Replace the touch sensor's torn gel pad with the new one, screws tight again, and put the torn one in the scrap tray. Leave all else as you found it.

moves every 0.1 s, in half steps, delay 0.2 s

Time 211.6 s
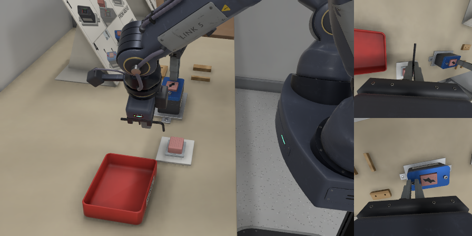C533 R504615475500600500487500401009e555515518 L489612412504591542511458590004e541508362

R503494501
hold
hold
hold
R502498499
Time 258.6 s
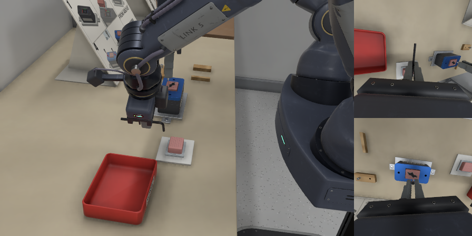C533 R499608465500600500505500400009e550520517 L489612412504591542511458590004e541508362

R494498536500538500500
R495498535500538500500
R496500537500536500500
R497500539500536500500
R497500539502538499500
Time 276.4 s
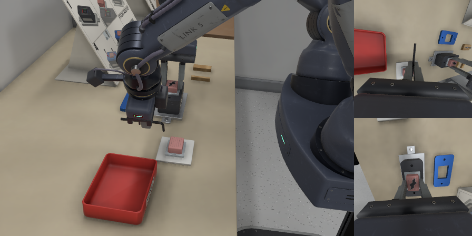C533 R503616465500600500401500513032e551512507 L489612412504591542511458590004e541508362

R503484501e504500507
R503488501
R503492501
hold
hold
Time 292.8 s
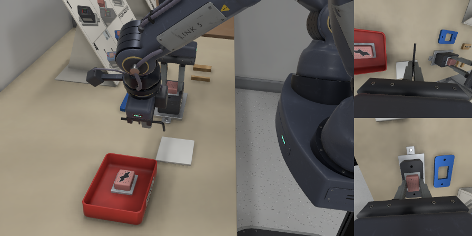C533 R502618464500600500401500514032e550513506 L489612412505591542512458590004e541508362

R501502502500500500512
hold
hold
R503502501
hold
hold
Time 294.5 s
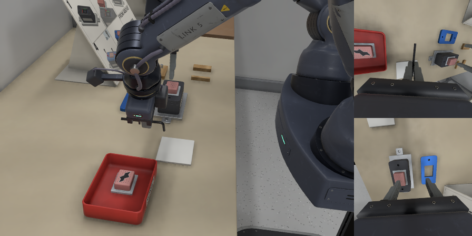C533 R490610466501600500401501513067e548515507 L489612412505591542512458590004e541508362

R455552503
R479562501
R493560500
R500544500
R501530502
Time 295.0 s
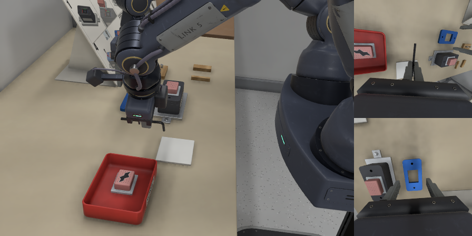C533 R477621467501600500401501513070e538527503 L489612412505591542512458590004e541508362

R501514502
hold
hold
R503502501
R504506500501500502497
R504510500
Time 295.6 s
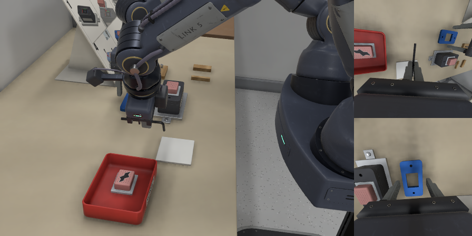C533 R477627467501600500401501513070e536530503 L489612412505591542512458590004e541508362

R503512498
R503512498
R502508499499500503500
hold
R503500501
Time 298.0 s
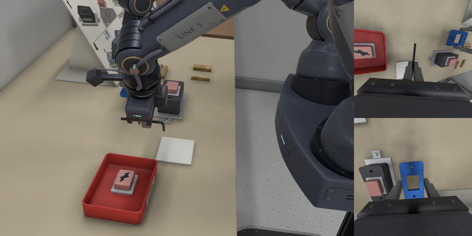C533 R478617467499600500401499513058e539524503 L489612412505591542512458590004e541508362

R566482489
R577494489e535468516
R577496492e535472516
R567500495
R555504495
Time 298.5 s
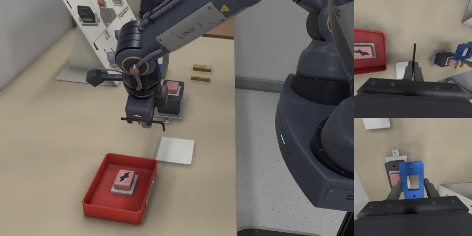C533 R490608465499600500401499513058e549514506 L489611412505591542512458590004e541508362

R536512498
R518520499
R509520499
R504512500
hold
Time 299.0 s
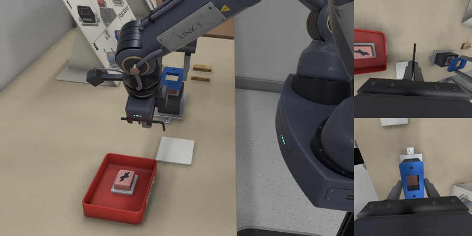C533 R502610464499600500401499513058e554511508 L489611412505591542512458590004e541508362

R503500501
hold
hold
R500502500500502500500
R498506501
R500506500
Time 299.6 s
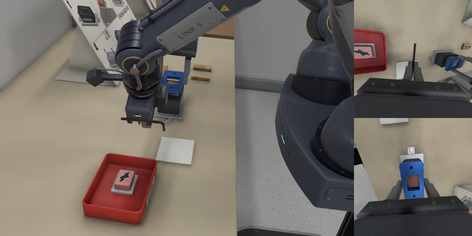C533 R503612464499600500401499513058e553511507 L489612412505591542512458590004e541508362

R503506501
R503506501
R503506501
R502504499
R502502499
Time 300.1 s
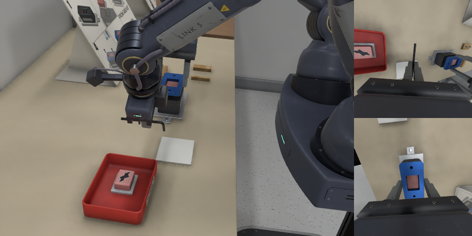C533 R502614464499600500401499514058e552512507 L489612412505591542512458590004e541508362

R502500499
hold
hold
R503502501
R503506501
R503508501
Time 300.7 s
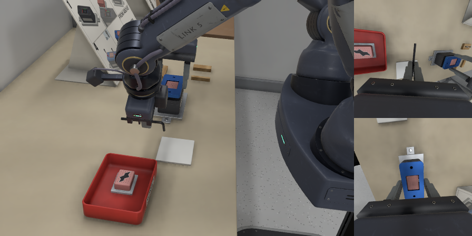C533 R502615464499600500401499513058e551512507 L489612412505591542512458590004e541508362

R502506499501500502500
R502504499
hold
hold
R503500501
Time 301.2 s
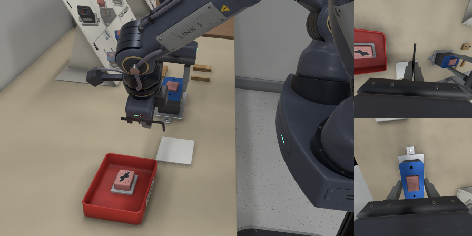C533 R502617464499600500401499513058e551513506 L489612412505591542512458590004e541508362

hold
R503502501
hold
hold
R503502501500500500515
R503502501500500500511
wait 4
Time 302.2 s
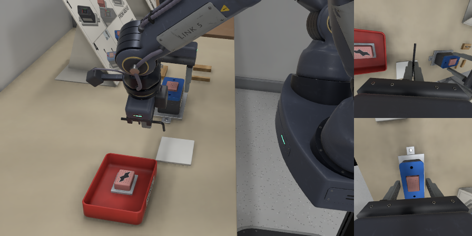C533 R502618464499600500401499513069e551513507 L489612412505591542512458590004e541508362

R501498502
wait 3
R502484499
R501470502500500500495
R498460517499496498500
R495460538499492498493
R491476563500488500500
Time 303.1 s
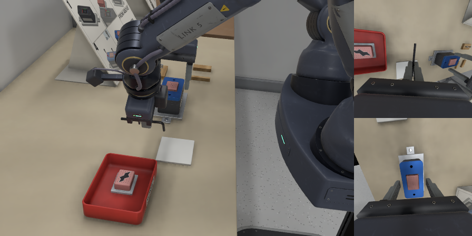C533 R502615464499600500401499513069e552512507 L489612412505591542512458590004e541508362

R489494583500482500500
R486502594500480500493
R484502595500480500500
R489502595502480499493
R489502595502480499500
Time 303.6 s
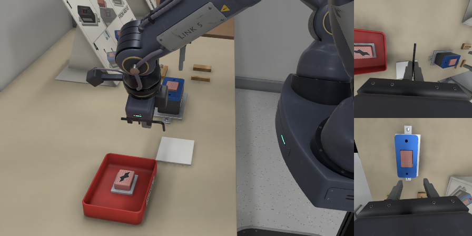C533 R499610482500600499400500501055e558511516 L489612412505591542512458590004e541508362

R490504594501480502493
R489506592501478502500
R489514581500474500493
R493522562500470500500
R496528540501468502493
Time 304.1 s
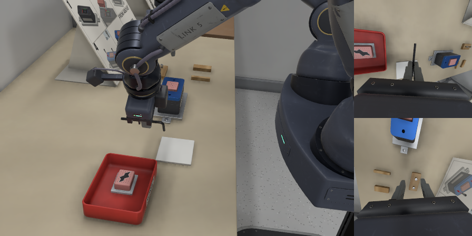C533 R496611507500600500402500482041e562515526 L489611412505591542512458590004e541508362

R499530526501468502500e493528523
R500530516500470500493
R502528511500476500500
R502524503501482502500
R503518501501488502500
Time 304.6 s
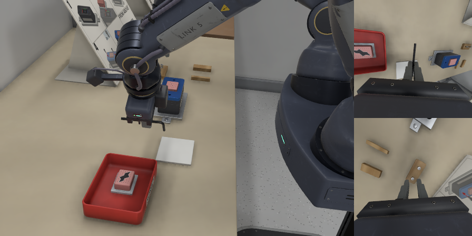C533 R494619518500600499411500455020e561521532 L489612412505591542512458590004e541508362

R503508501500494500500
hold
hold
hold
hold
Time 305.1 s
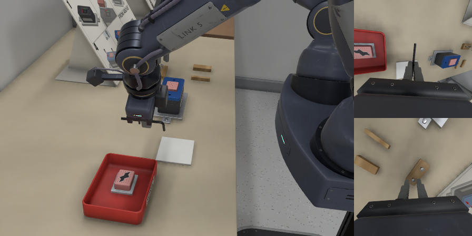C533 R494623519500600500416500446020e560524533 L489611412505591542512458590004e541508362

R501498497
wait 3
R502500499500496500497
R502502499500492500500
R502506499500488500500
R503508498501486502500
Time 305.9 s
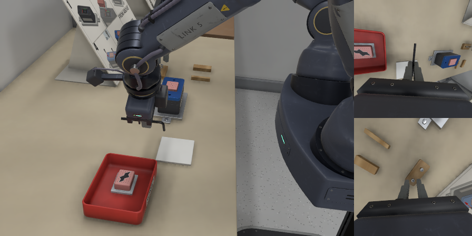C533 R494623518500600500417500445020e560524533 L489611412505591542512458590004e541508362

R503508498501486502500
R502508499500484500500
R502506499500486500500
R502504499500492500500
R503502498500496500500
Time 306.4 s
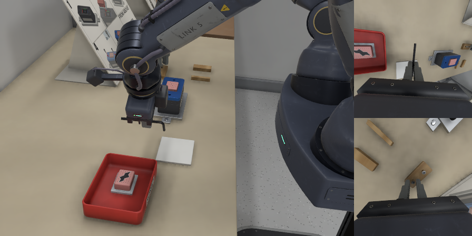C533 R494626518500600500425500434017e560525534 L489611412505591542512458590004e541508362

hold
R502498499
R502498499501500502494
hold
hold
hold
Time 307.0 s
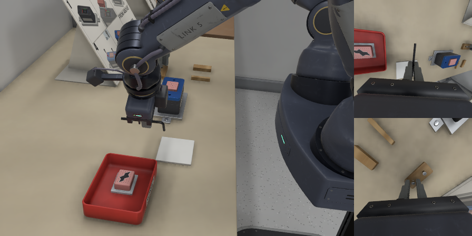C533 R495626518500600500427500432017e560526534 L489612412505591542512458590004e541508362

R502498499500500500497
hold
hold
R502500499500500500497
hold
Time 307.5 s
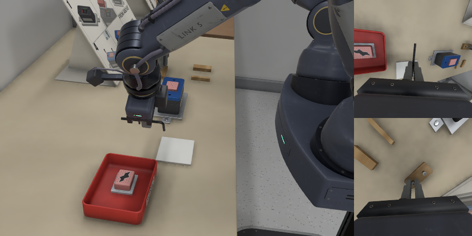C533 R495626518499600500427500432009e560526534 L489611412505591542512458590004e541508362

hold
R502496499
R500492500
R500486500
R502480499500498500500
R502466499500492500500
R500452496500486500500
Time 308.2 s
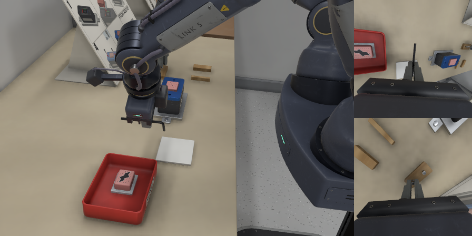C533 R494625518500600500427500432008e560525534 L489612412505591542512458590004e541508362

R504444479500478500500
R511446459500470500500
R516458440500466500500
R519474433500468500500
R518480429500466500500
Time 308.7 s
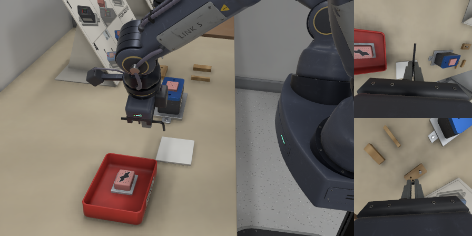C533 R495613514500600500439500421008e564520532 L489611412505591542512458590004e541508362

R517480427500466500500
R516486433500466500500
R516494440500468500500
R515498442500468500500
R515498442499466498500e482510492
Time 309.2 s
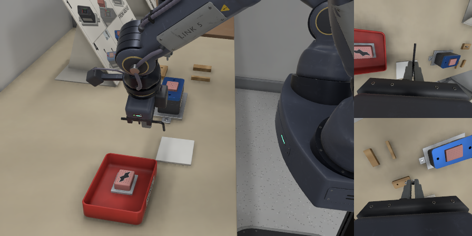C533 R499608496499600500466500406008e563516528 L489612412505591542512458590004e541508362

R516498444499466498500e480510493
R515500447500468500500e481508491
R513502451500468500500
R512508458500468500500
R507512473498472501500
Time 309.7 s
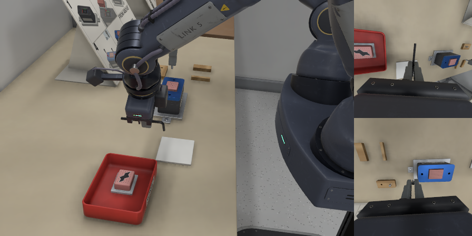C533 R503608481500600500495500400008e559517525 L489611412505591542512458590004e541508362

R505514488498476501500
R502514496500482500500
R502510499500488500500
hold
hold
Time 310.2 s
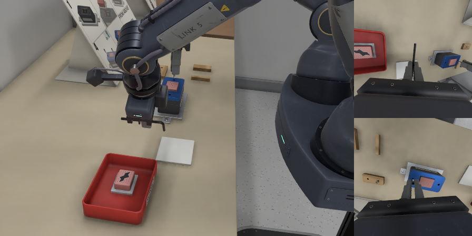C533 R504611475500600500520500402008e556520524 L489612412505591542512458590004e541508362

hold
R501502502500498500500
R502504503
hold
R503502501
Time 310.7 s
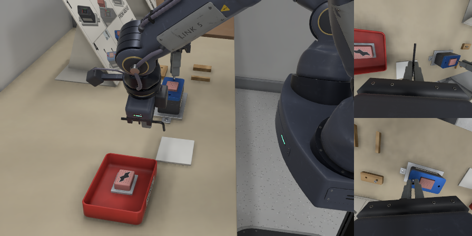C533 R504612475500600500523500403008e555520525 L489611412505591542512458590004e541508362

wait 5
R502500499
hold
R502502499
R502502499
hold
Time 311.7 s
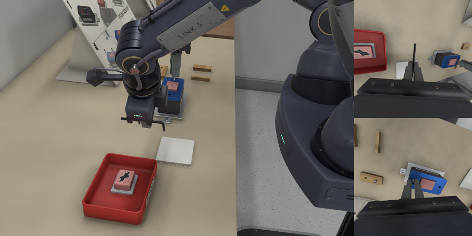C533 R504613475500600500523500403008e555521525 L489612412505591542512458590004e541508362

hold
R503500501
R502502499
R502504499
R503504501
R503504501
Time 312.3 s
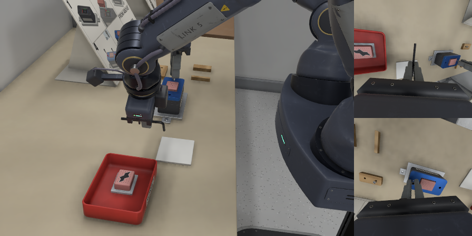C533 R504614475500600500523500403008e554521525 L489612412505591542512458590004e541508362

R502502499
R502500499500500500500
hold
hold
R502500499500500500507
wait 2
